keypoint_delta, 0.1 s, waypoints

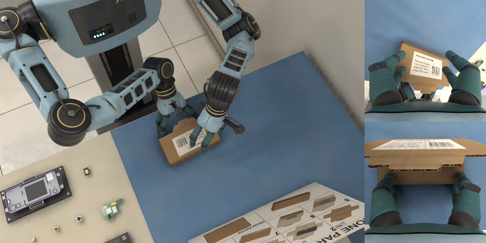R -43 1042 443, 24 84 -48, -89 0 -46, 112, tips 18 -66 131, 19 65 131, -19 66 131, -19 -66 131. L 40 967 383, -16 97 -20, -57 -26 -78, 76, tips 19 46 131, 19 -46 131, -19 -50 130, -19 46 131. Base. Camera 1868, -3 91 41, 100 3 0

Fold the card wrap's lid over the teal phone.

R500503498489502500511504509t499503501i500491502m500500500r500500500 L479535456575550567529457623t500507500i500492500m500486498r500508500 B500499500
